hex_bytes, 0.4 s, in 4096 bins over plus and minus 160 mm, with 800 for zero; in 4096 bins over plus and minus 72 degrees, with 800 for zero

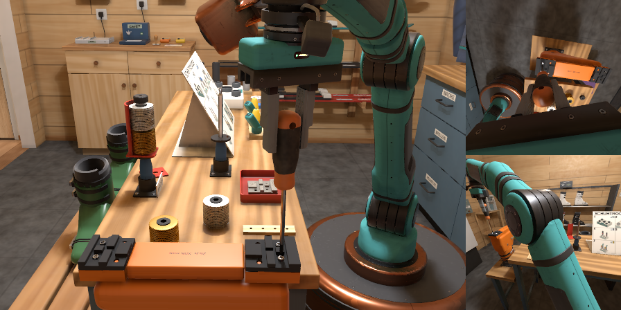R 66 174 484, 0 100 3, -93 1 -36, 32. Camera 1292, 0 37 93, 100 -1 0

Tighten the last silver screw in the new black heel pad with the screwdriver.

7FE8118077D87F62D7CE0
